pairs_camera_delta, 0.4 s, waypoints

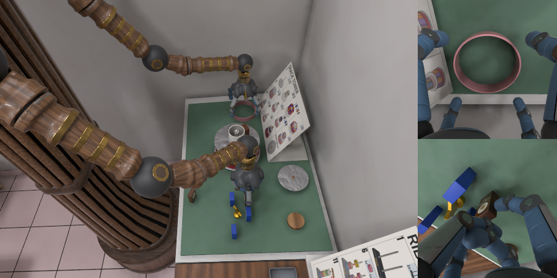R 166 237 1207, 9 75 66, 100 -7 -6, 0, tips 0 19 150, 30 0 179, 0 -23 112, -37 0 179. L 191 -187 1532, 9 60 80, -70 61 -38, 162, tips 0 91 179, 91 0 179, 0 -91 179, -91 0 179. Base. Camera 1195, -9 -60 -79

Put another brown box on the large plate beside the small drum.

R: position x=+0 y=+4 z=+5 rotation rx=+0.0 ry=+0.3 rz=-0.2 thumb thumb_x=+0 thumb_y=+9 thumb_z=-11 index index_x=+0 index_y=+0 index_z=+0 middle middle_x=+0 middle_y=-3 middle_z=+2 ring ring_x=+0 ring_y=+0 ring_z=+0 | L: position x=+0 y=+0 z=+0 rotation rx=-0.1 ry=+0.0 rz=+0.0 thumb thumb_x=+0 thumb_y=-1 thumb_z=+0 index index_x=+1 index_y=+0 index_z=+0 middle middle_x=+0 middle_y=+0 middle_z=+0 ring ring_x=+0 ring_y=+0 ring_z=+0 | base forward=+0 left=+0 turn_left=+0.0
